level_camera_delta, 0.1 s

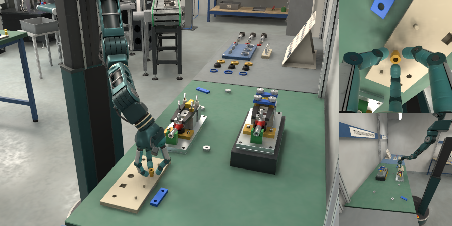R -69 659 971, 0 100 0, -95 0 31, 27, tips 0 -22 153, 19 11 153, -19 11 153. Base. Camera 699, -1 43 90, 100 2 0

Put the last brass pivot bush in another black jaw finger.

R500500500500500500498t500503500i498498500m502498500 B500500500
